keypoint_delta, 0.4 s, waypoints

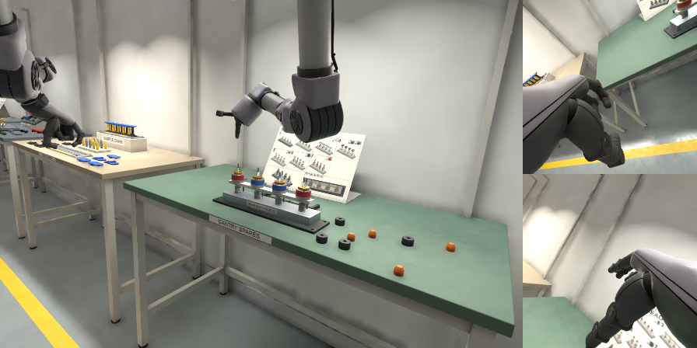R -76 78 1147, -14 65 75, 9 -74 67, 96, tips 15 -12 123, 26 105 124, 5 106 125, -16 106 122, -40 102 103. L -599 170 933, 0 100 0, -35 0 -94, 26, tips 16 -18 109, 23 -75 110, 5 -43 74, -11 -40 66, -27 -38 59. Base. Camera 1235, 1 23 97, 100 -5 0

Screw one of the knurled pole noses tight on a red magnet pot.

R576479469478479532379452468t500500500i500500500m500500500r500500500 L500500500498500496502500505t500500500i500500500m500500499r500500500l500500500 B500500500
